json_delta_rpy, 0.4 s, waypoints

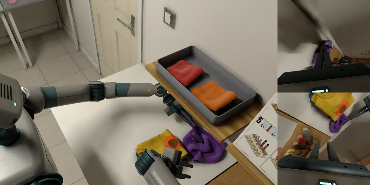R 560 -287 217, 66 -12 -74, 67 53 51, 29. L 827 -54 54, 32 -79 -52, 48 -34 81, 5. Base. Camera 165 -545 1115, 37 58 -73, 84 -54 0

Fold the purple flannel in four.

{"right": {"rotation": {"roll": -0.1, "pitch": 0.0, "yaw": 0.0}}, "left": {"position": {"x": -2.3, "y": 74.9, "z": 9.3}, "rotation": {"roll": 2.3, "pitch": -3.8, "yaw": 2.9}, "grip": 0.05}}
